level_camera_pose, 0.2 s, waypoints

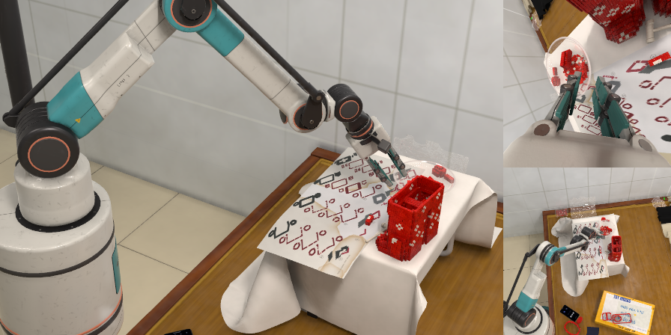R 341 1080 1642, 53 84 13, -81 55 -20, 30. Camera 1449, 0 55 84, 100 1 0
R585770660553584513419555480030

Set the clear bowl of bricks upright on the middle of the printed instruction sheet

R587774661
